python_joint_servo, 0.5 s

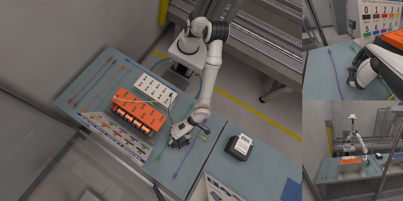R joints -33 41 99 102 -36 -5, 732 315 11, 39 37 -84, 69 -72 0, 13, tips 24 42 155, 24 91 157, 9 61 105, -14 57 94, -30 55 85. Torso joints 525. Base. Camera 942 165 1113, -32 -14 -94, -54 84 5
arm.servo_j([-0.576, 0.707, 1.730, 1.785, -0.625, -0.083])
arm.gripper.move(0.013)
arm.move_thumb(0.024, 0.042, 0.155)
arm.move_index(0.024, 0.091, 0.157)
arm.move_middle(0.009, 0.061, 0.105)
arm.move_ring(-0.014, 0.057, 0.094)
arm.move_little(-0.030, 0.055, 0.085)
torso.move(0.525)
base.move(0.000, 0.000, 0.000)

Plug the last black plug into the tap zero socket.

arm.servo_j([-0.577, 0.737, 1.726, 1.739, -0.630, -0.023])
arm.gripper.move(0.012)
arm.move_thumb(0.025, 0.043, 0.155)
arm.move_index(0.025, 0.091, 0.157)
arm.move_middle(0.009, 0.062, 0.105)
arm.move_ring(-0.014, 0.057, 0.093)
arm.move_little(-0.030, 0.055, 0.084)
